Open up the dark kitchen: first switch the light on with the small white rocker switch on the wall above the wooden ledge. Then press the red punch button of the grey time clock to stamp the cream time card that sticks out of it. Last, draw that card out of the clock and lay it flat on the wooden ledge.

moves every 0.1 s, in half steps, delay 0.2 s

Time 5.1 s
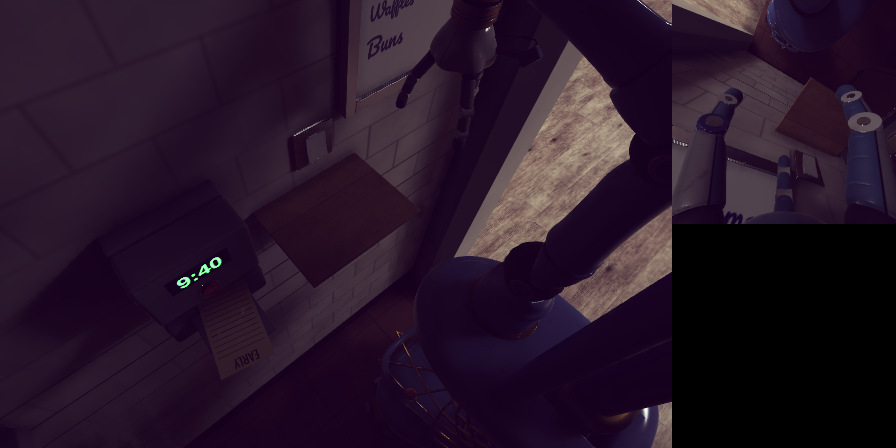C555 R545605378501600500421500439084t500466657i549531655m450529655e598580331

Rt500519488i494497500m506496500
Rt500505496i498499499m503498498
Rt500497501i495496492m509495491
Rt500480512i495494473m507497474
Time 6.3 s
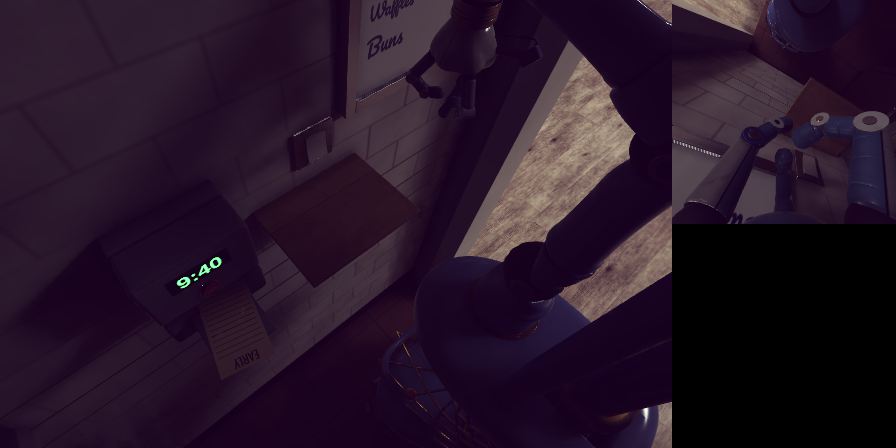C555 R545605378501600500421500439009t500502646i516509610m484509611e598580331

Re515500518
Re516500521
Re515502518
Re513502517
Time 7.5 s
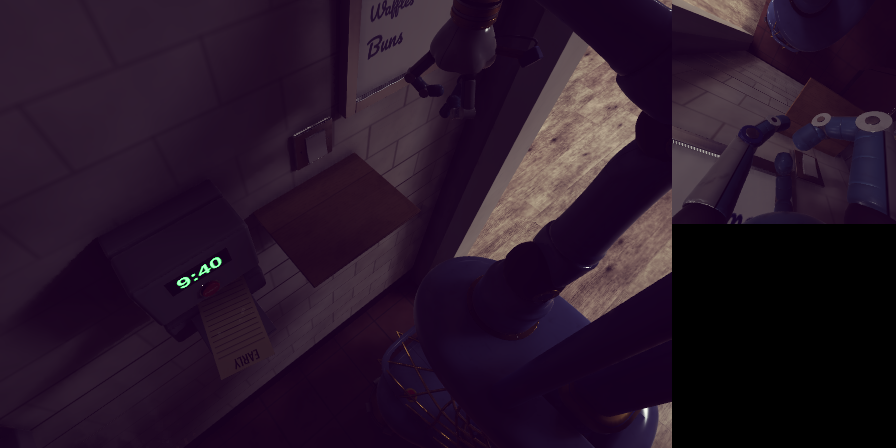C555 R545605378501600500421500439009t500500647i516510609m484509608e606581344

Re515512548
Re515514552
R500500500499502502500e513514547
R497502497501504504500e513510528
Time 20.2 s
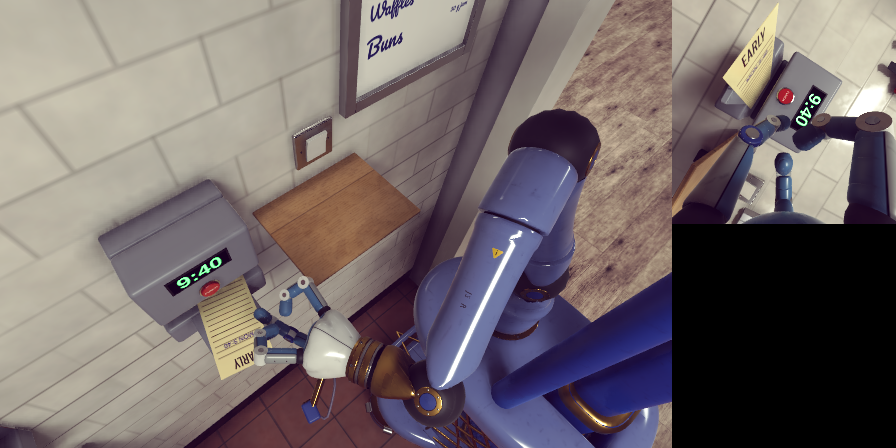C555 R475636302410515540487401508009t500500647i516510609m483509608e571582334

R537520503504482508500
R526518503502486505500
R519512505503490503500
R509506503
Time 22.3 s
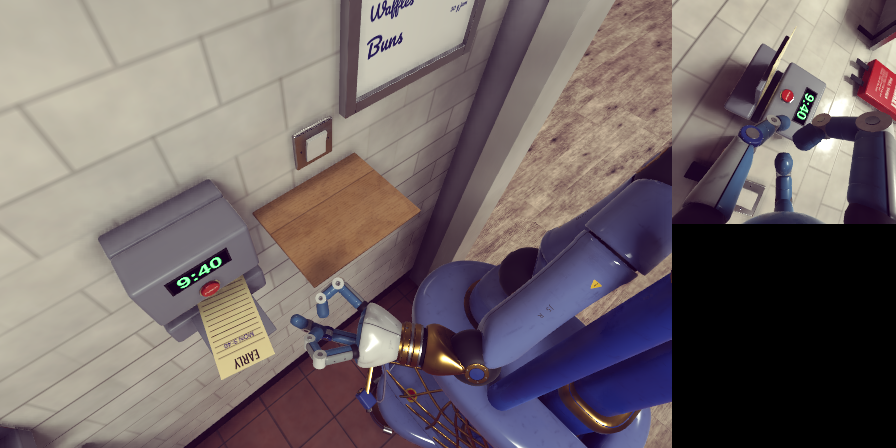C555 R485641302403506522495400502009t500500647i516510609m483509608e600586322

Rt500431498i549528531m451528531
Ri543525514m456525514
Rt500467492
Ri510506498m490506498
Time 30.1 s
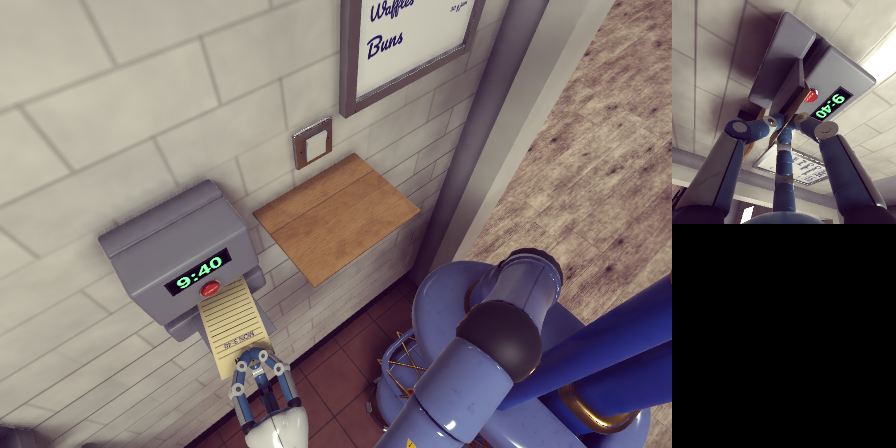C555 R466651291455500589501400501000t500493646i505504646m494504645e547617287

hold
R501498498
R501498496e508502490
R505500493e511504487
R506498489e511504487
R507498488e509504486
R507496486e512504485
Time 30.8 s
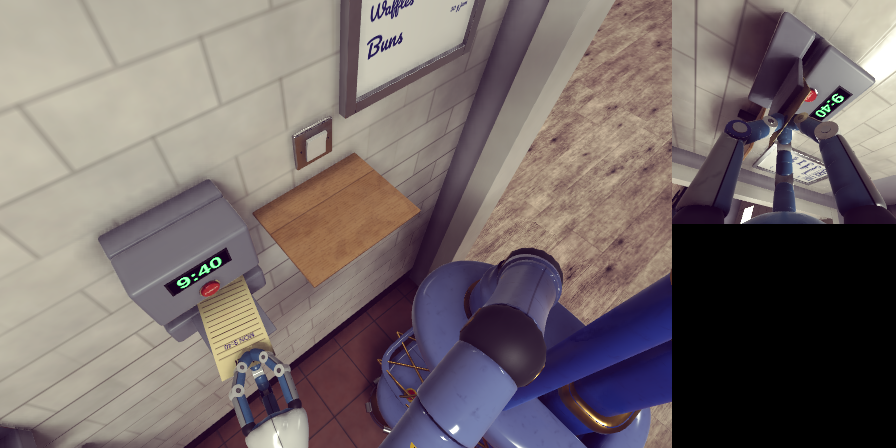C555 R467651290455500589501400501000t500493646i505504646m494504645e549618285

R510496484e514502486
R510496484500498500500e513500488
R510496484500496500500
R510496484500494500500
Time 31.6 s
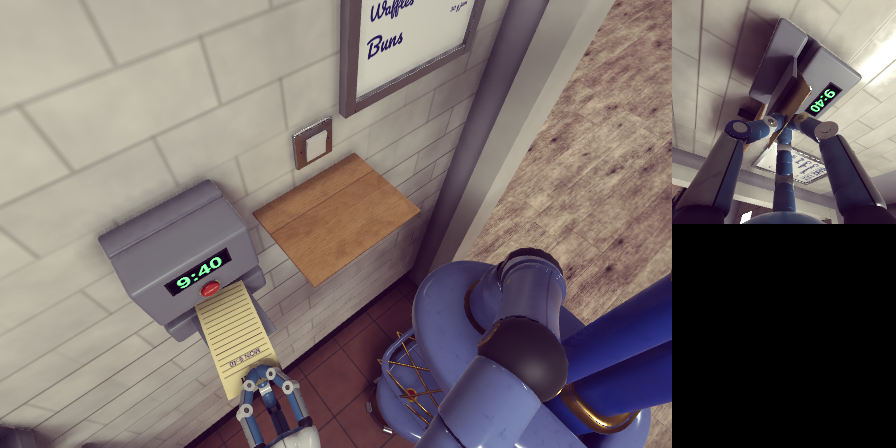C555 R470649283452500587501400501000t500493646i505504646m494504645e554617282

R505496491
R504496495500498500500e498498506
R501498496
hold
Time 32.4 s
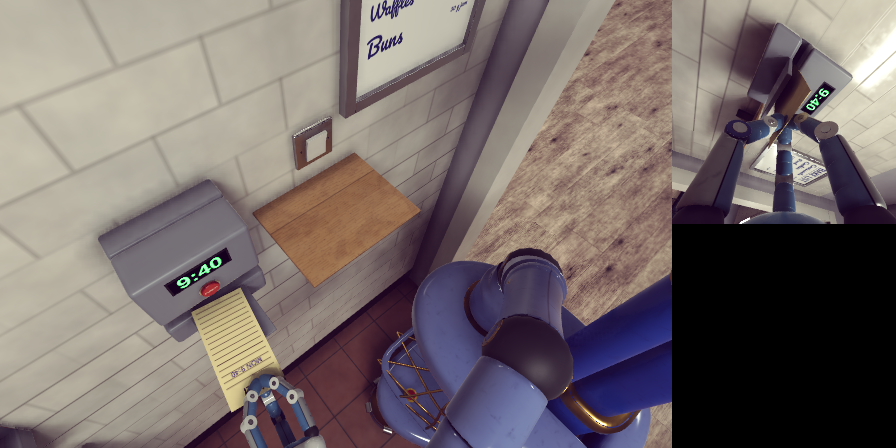C555 R471649280449500586501400501000t500493646i505504646m494504645e554617282

R528496506500488500500e513464528
R531494509500486500500e521460531
R534494519500488500500e524460532
R537498528500494500500e522464533
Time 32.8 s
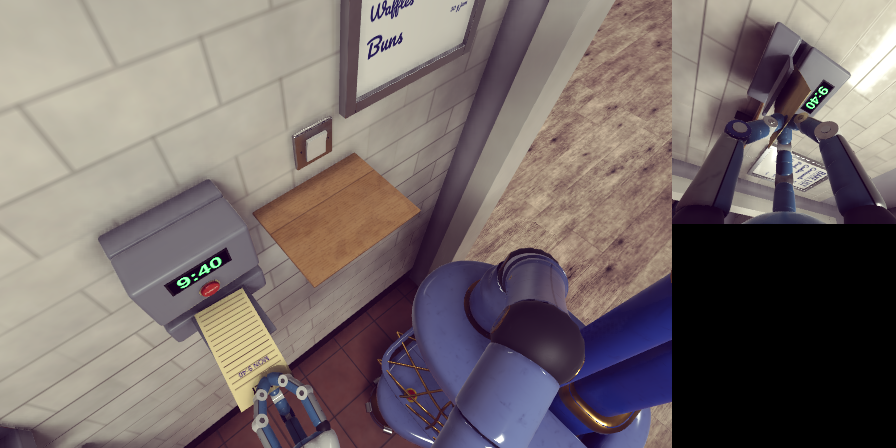C555 R476648281442500582501400500000t500493646i505504646m494504645e558610287

R537498533498496499500e520468533
R539498533
R541496534500498500500
R539498533
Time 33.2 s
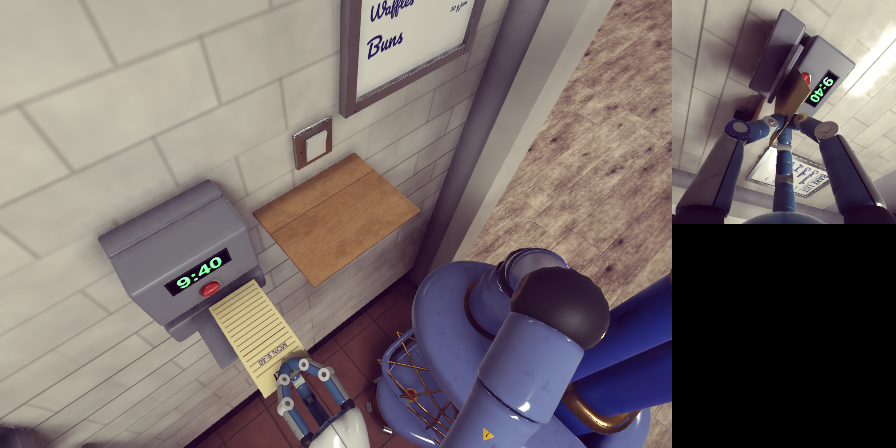C555 R484648287438500579501400501000t500493646i505504646m494504645e562603294

R540498531500500500500
R538498531
R537500533e513480528
R536500535e510480531
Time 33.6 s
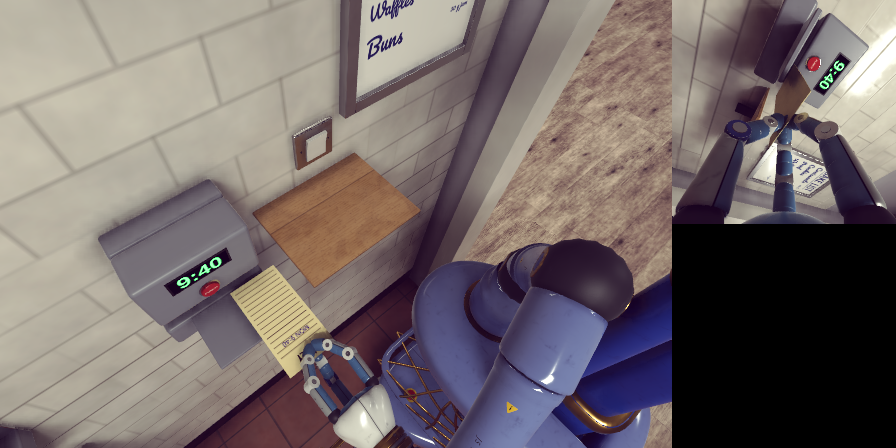C555 R492647294437500578501400500000t500493646i505504646m494504645e568598299

R538500537e514482531
R538498537e519482530
R538498537e519482530
R533498538
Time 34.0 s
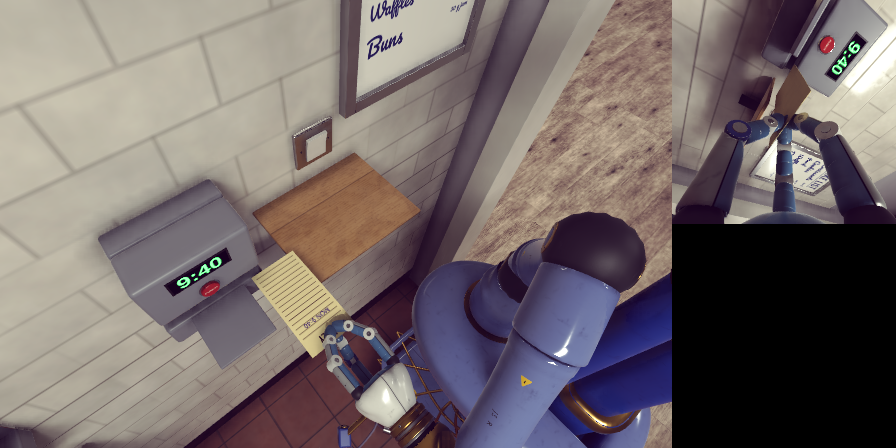C555 R500647301437500578501400501000t500493646i505504646m494504645e571594306

R530500541
R530500541
R527500544
R522500546
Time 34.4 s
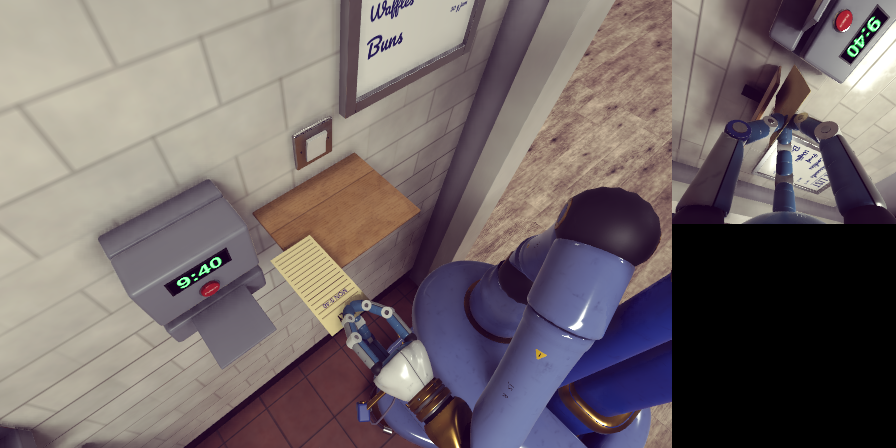C555 R507647310437500578501400501000t500493646i505504646m494504645e575590312

R518502549
R516502550
R512504549
R508506548
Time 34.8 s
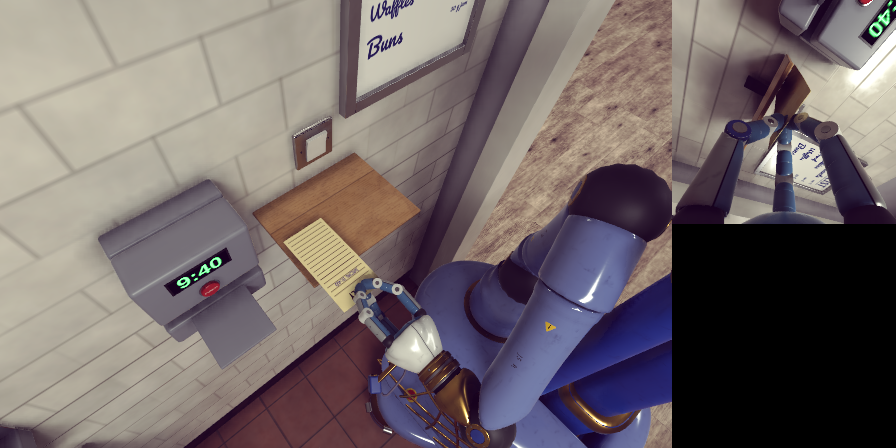C555 R511648320437500578501400500000t500493646i505504646m494504645e580588318

R503508544
R502508537
R501506528
R499504519
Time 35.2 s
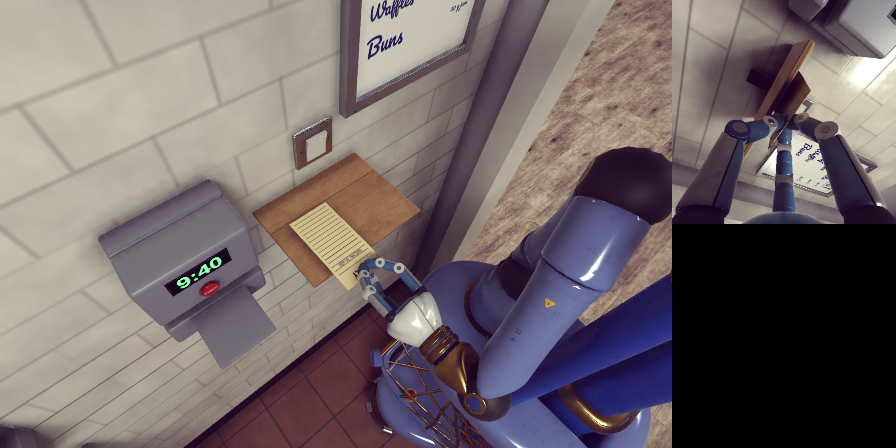C555 R512649329438500578501400500000t500493646i505504646m494504645e583587322

hold
R499502502
hold
hold
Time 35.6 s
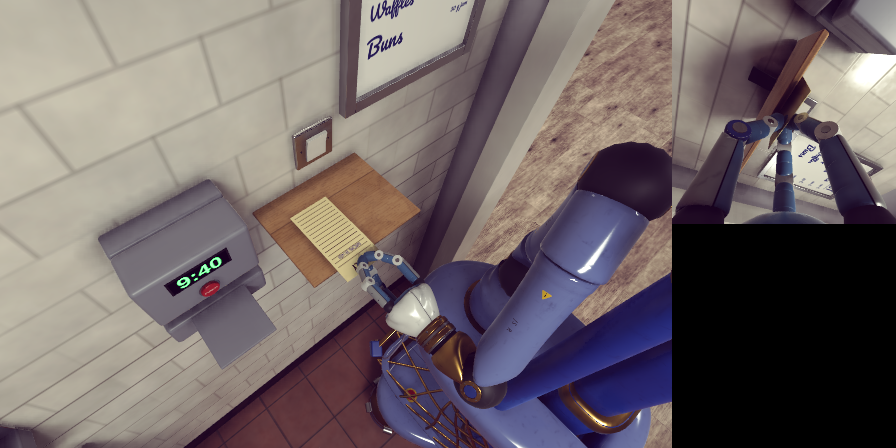C555 R512650331438500578501400501000t500493646i505504646m494504645e583586323

R499500504
R496502505
R496504505
R499504504
R499502502
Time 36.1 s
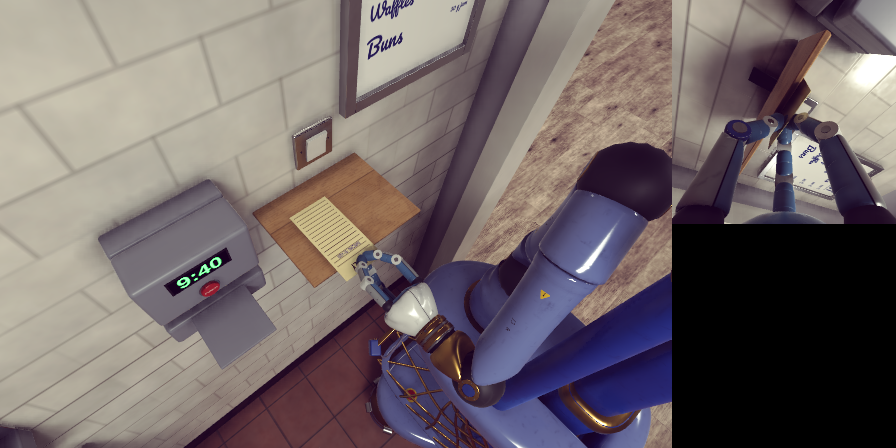C555 R511650332438500578501400501000t500493646i505504646m494504645e583587323

R499502502t500514492i484490488m517490488
Rt500505498i494496497m506496497
Rt500499500i501500500m499500500
Rt500499500i501500500m499500500
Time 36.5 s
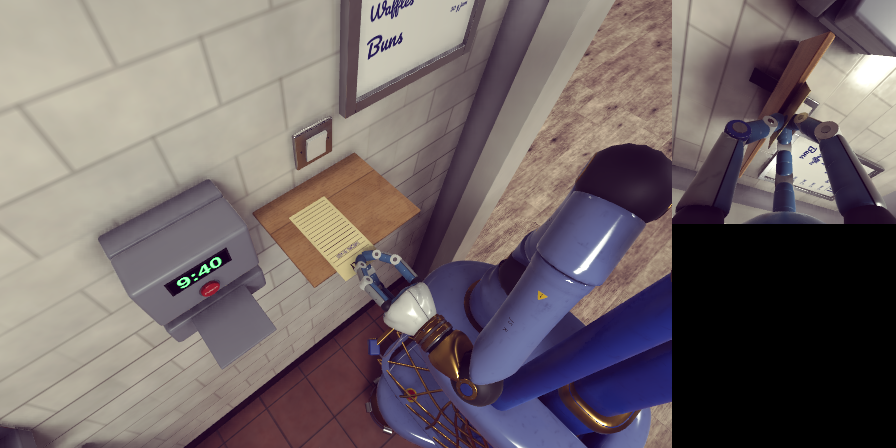C555 R511651333438500578501400501000t500492646i505504646m494504646e582587323

Rt500499499i501501499m499501499
Rt500498499i502501499m498501499
Rt500495500i505503500m495502500
Rt500488500i510505501m491505501
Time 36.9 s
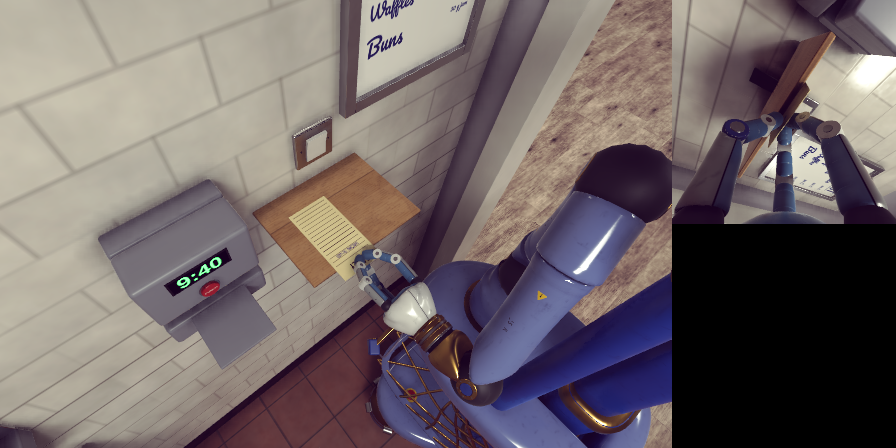C555 R511651333438500578501400501003t500490646i507505646m492505646e582587323

Rt500491500
Rm494503501
Rt500499500
Ri502500500
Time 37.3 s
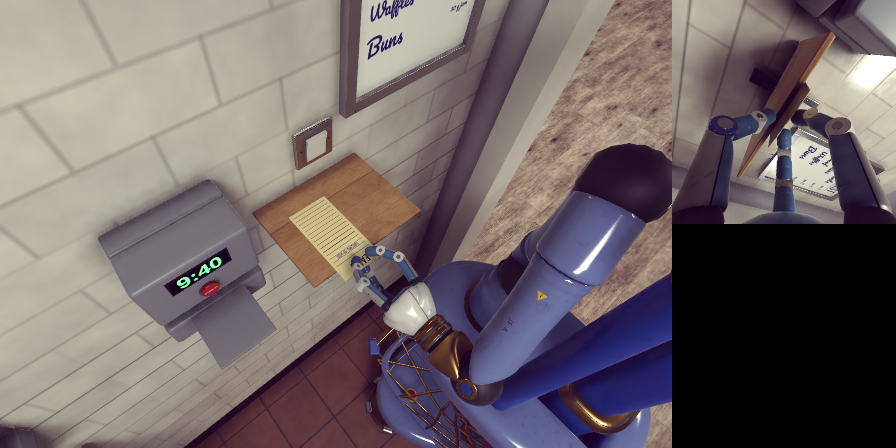C555 R511651333438500578501400501023t500480646i516510647m484510647e582587323

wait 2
R502498494
R506498489
R508498484
R509500482
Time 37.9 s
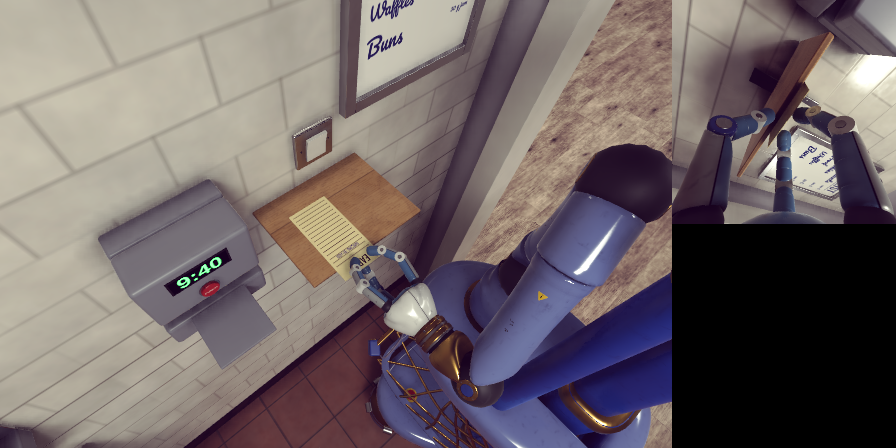C555 R512651331438500578501400501024t500480646i518510647m483510647e582587323

R509502480
R508504479
R504508482
R502510488
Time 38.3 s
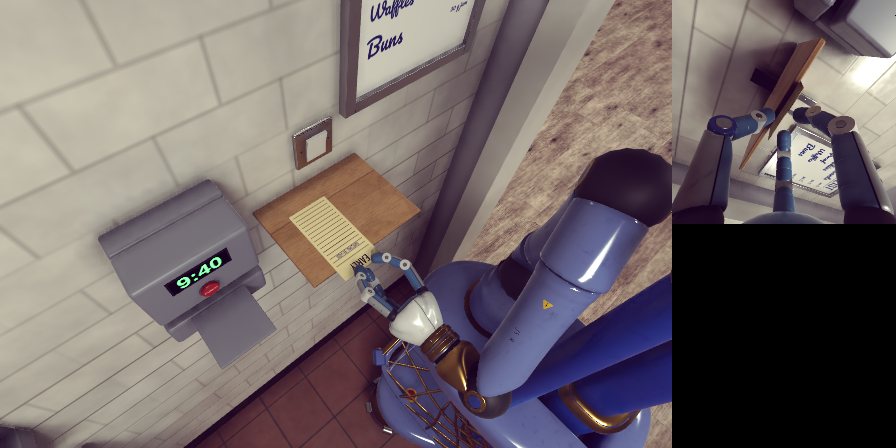C555 R514651327438500578501400501024t500480646i518510647m483510647e581587321

R502512494
R501510498
R497508501
R496504505
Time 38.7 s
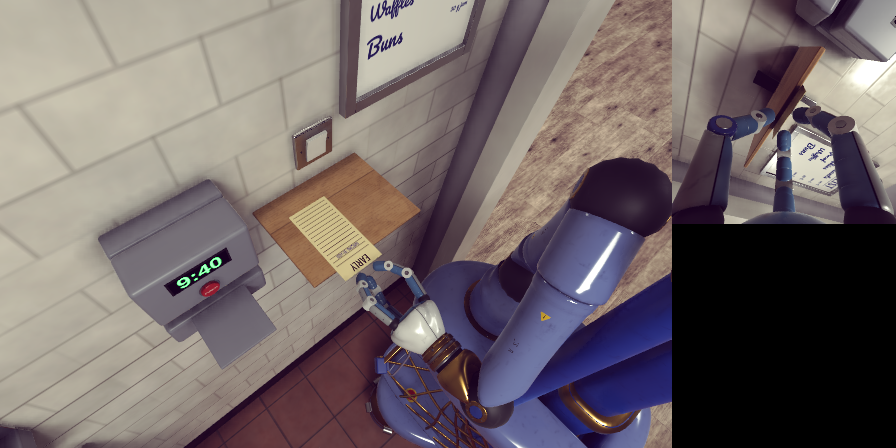C555 R514653326438500578501400501024t500480646i518510647m483510647e579588318

R495502509
R492500510
R492500510
R492498510
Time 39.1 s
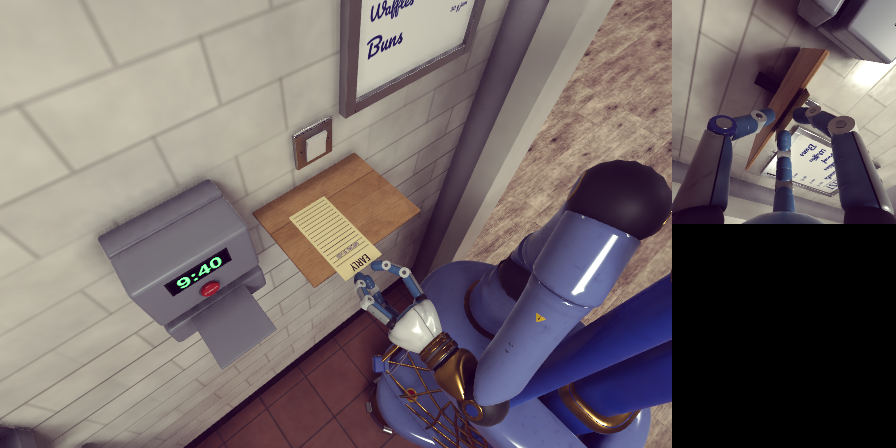C555 R513654327438500578501400501024t500480646i518510647m483510647e579588318

R491498512
R491500512
R492500510
R492500510
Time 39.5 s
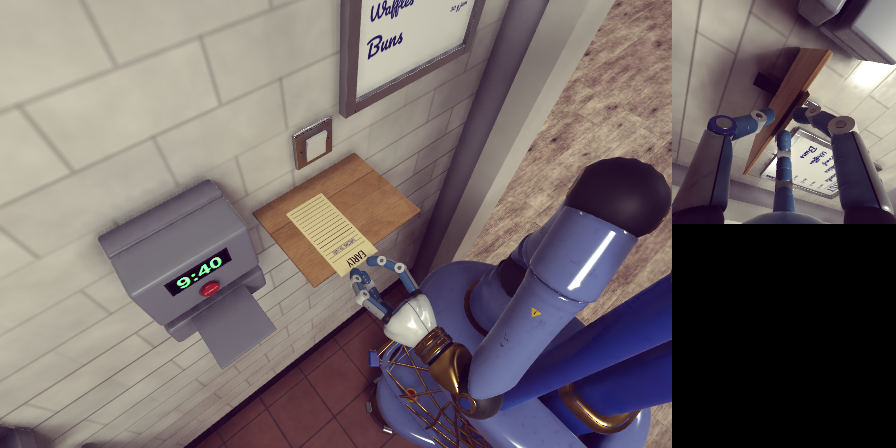C555 R511654329438500578501400501024t500480646i518510647m483510647e579588319

R495500509
R495500509
R495500507
hold
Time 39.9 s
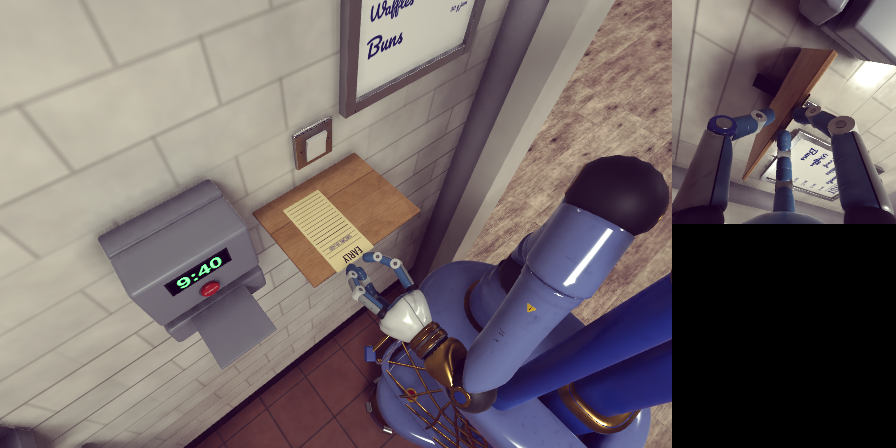C555 R510654331438500578501400501024t500480646i518510647m483510647e578588320

R499500502
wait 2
R501500498t500499500i501501500m498501500
R502500494t500497500i502502500m497502500
R504500489i503502500m497502500
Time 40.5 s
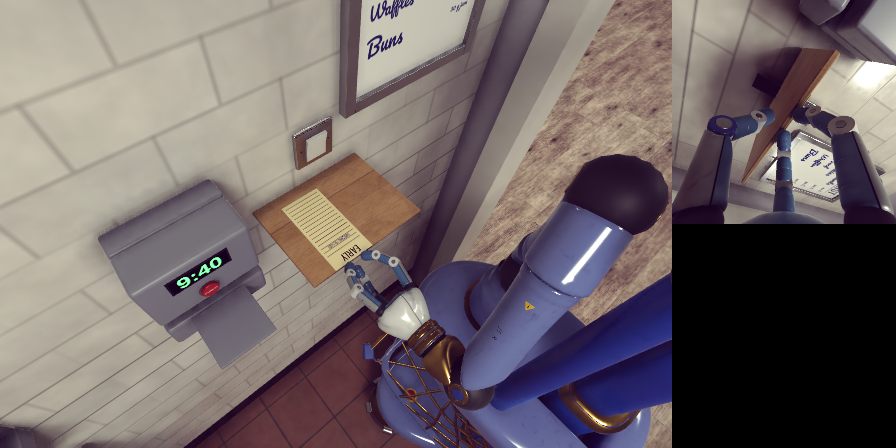C555 R509654332438500578501400501025t500479646i518510647m483510647e578588320

R507498488i502501500
R508498484t500496500i504502500m496502500
R508498479t500497500i502501500m498501500
R506498479t500494500i506503500m494503500
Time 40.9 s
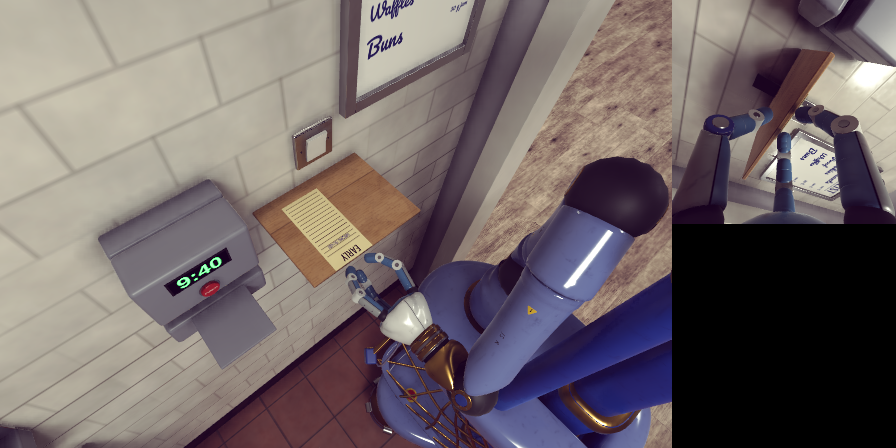C555 R510654329438500578501400501032t500476646i521512647m479512647e578588319

R502496482t500498500i502501500m498501500
R502496484498500499500t500493500i506504500m494504500
R502496484t500498500i502501500m498501500
R500496483t500493500i506504500m494504500
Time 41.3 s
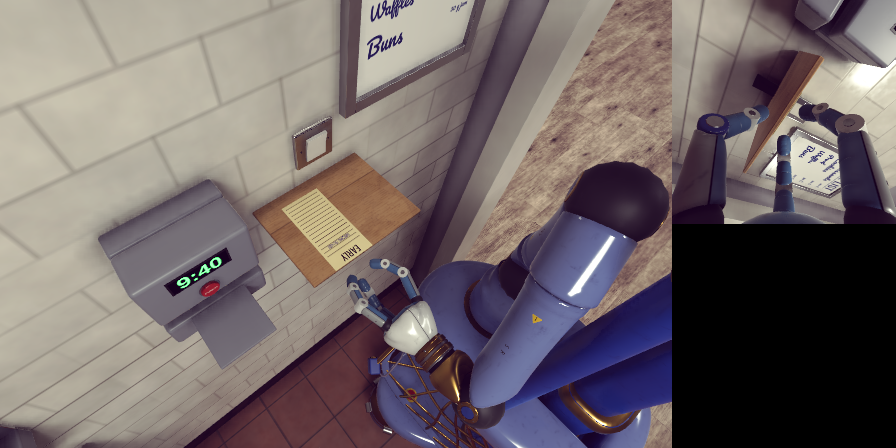C555 R511653325438501578500400501041t500471646i525514647m475514647e578588317

R498494482498500499500t500498500i502501500m498501500
R498492482t500493500i506504500m494504500
R497490484498500499500t500498500i502501500m498501500
R495490483t500493500i506504500m494504500
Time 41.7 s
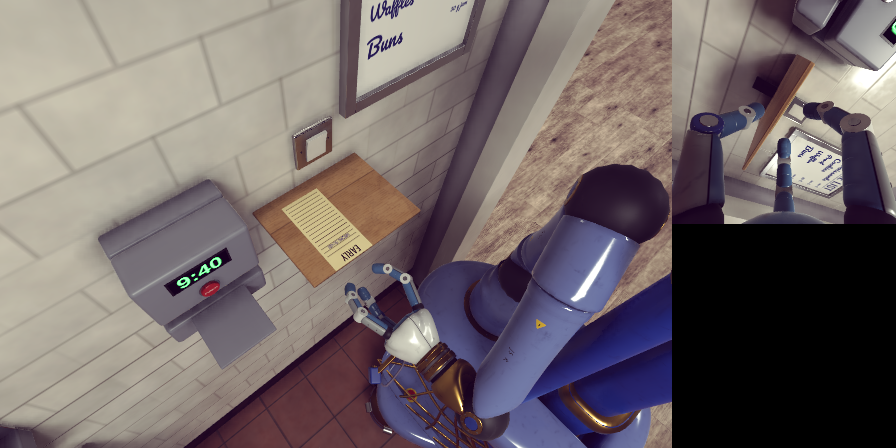C555 R511652321438502578500400502052t500465647i529517647m471517647e578588317

R493488483499500497500t500498500i502501500m498501500
R493488483t500493500i506503500m494503500
R495488483498498499500t500499500i502501500m498501500
R493488483498498499500t500494500i506504500m493504500
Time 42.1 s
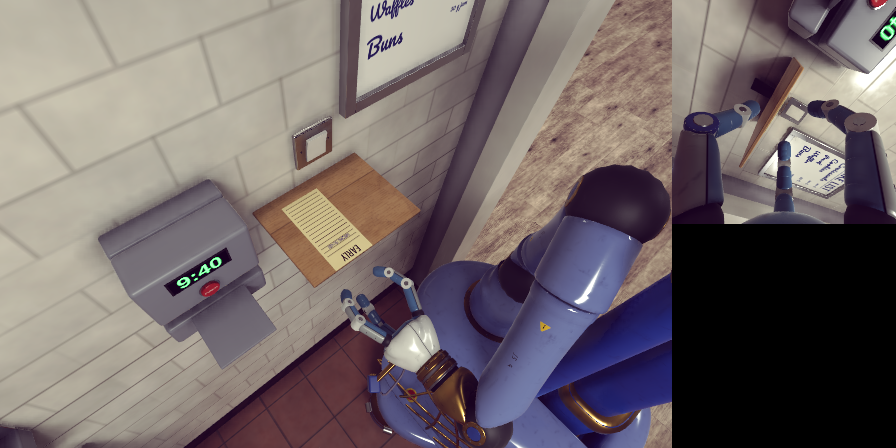C555 R510650317438504578498400503063t500460647i534520647m466520647e578589317

R493486483t500499500i502501500m498501500
R493488483498500499500t500493500i506504500m494504500
R495490483t500498500i502501500m498501500
R495490485499500497500t500493500i506503500m494503500
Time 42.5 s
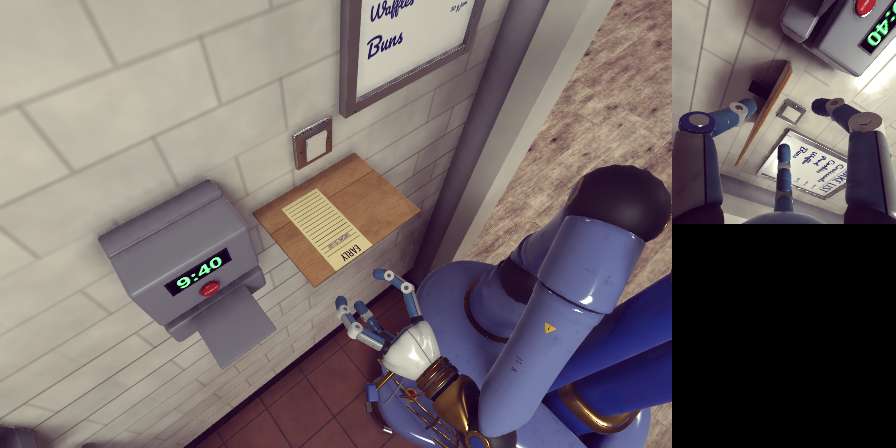C555 R509648314438505578498400505072t500456647i538522647m462522647e578589316

R492488487t500498500i502501500m498501500
R492488487498500499500t500493500i506504500m494503500
R495488485t500498500i502501500m498501500
R495488485498500499500t500493500i507504500m493504500
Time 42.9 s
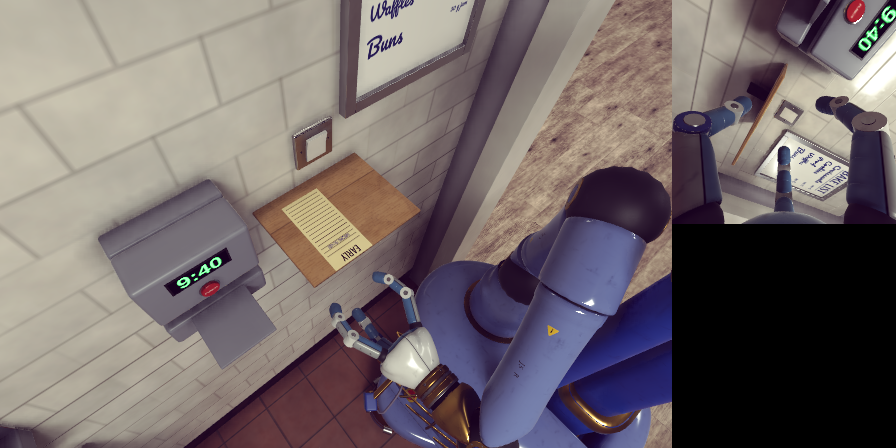C555 R507645310438507578497400506082t500450647i542525647m457525647e578589316

R495488485497500497500t500498500i503501500m498502500
R495486485t500493500i507504500m493504500
R495486485497500497500t500497500i502501499m497501499
R494486487t500492500i507504499m493504499
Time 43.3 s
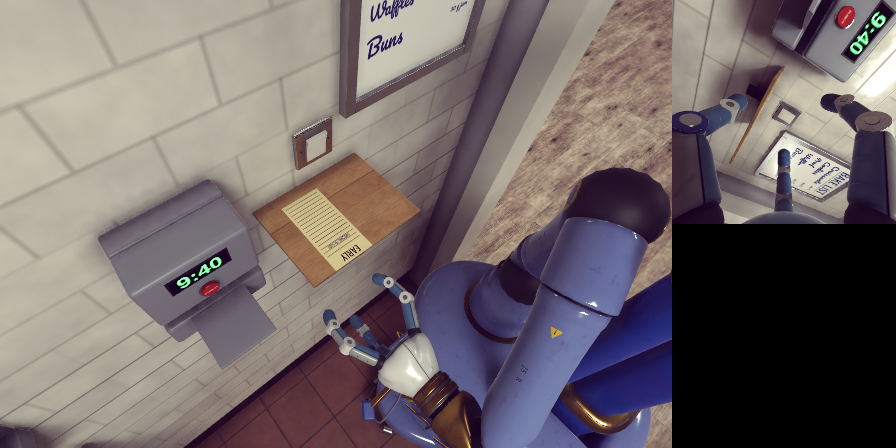C555 R506643307438509578495400508094t500445647i548527647m453528647e578589316

R494486487496498499500t500498500i502501500m498501500
R494486487496498499500t500493500i507504500m494504500
R496486488497500497500t500499500i501500500m499500500
R496486488t500494500i505503500m495503500
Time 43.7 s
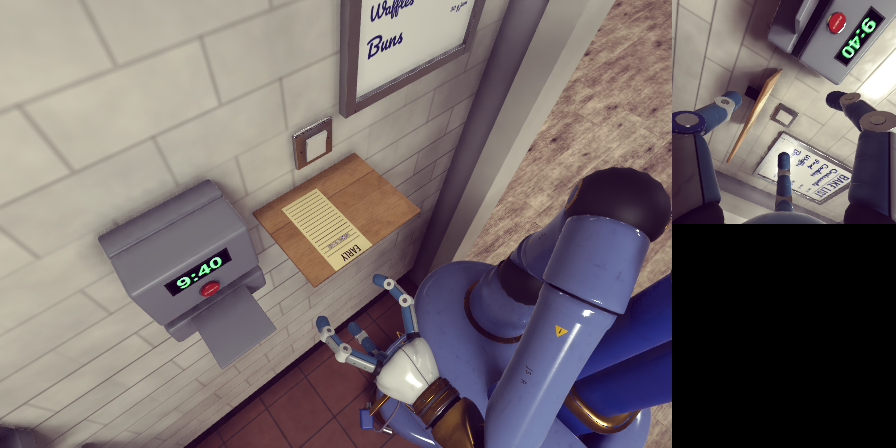C555 R505640304438512577493401510106t500439647i553530647m447530647e578589316

R496486488496500499500t500499500i501501500m499501500
R494484487496500499500t500494500i506503500m494504500
R493484489497500497500t500499500i501501500m499501500
R495486492t500494500i505503500m494503500
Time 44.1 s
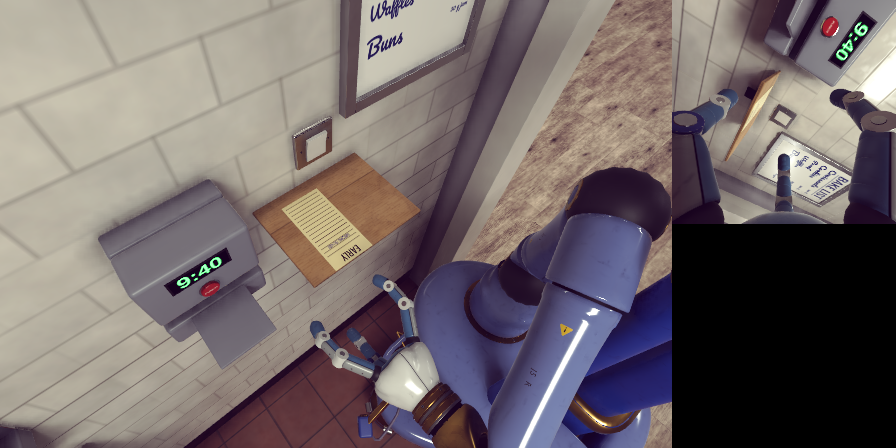C555 R504637302438515577492401513114t500435647i556533647m444533647e578589316

R496488492498498499500t500499500i501501500m499501500
R498492493498498499500t500493500i506503500m494503500
R499494496t500490500i509505500m491505500
Rt500488500i511506500m489506500
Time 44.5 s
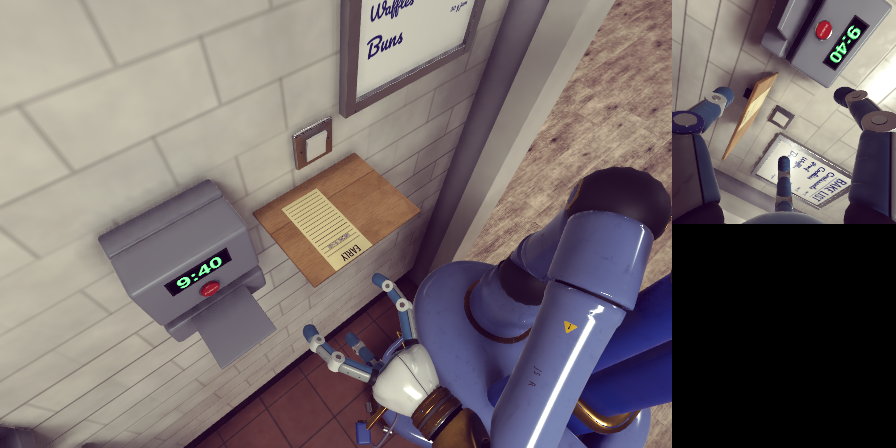C555 R503635300438517577490402514123t500430647i560535647m440535647e578589316

hold
hold
hold
hold
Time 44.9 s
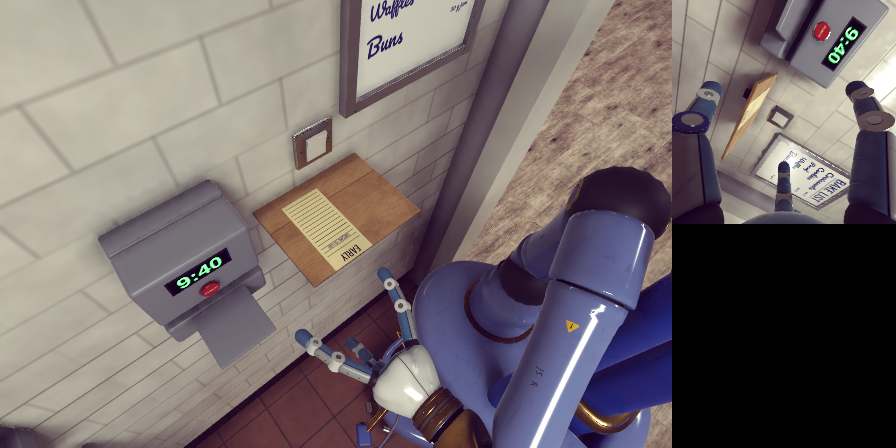C555 R503634300438517577490402514142t500418647i571541647m429541647e578589316

hold
hold
hold
hold
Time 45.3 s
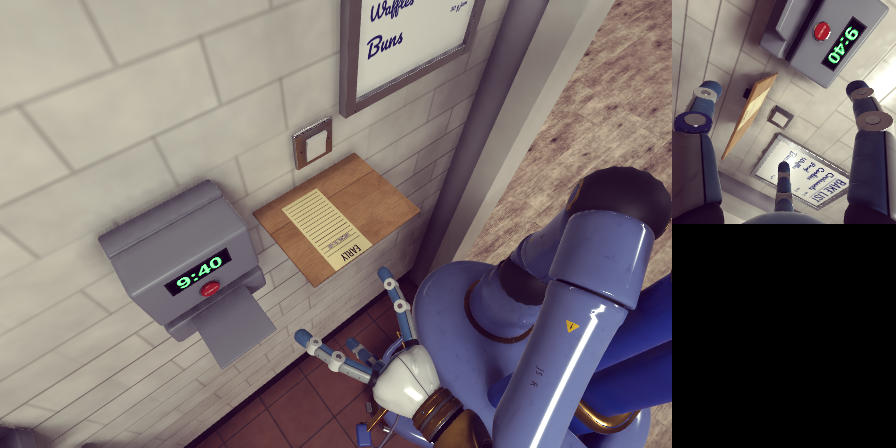C555 R503634300438517577490402514142t500418647i571541647m429541647e578589316

hold
hold
hold
hold
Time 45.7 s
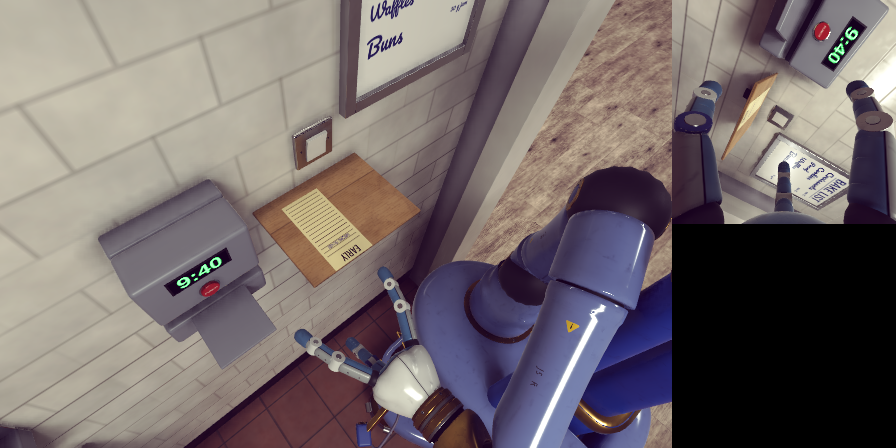C555 R503634300438517577490402514142t500418647i571541647m429541647e578589316

done
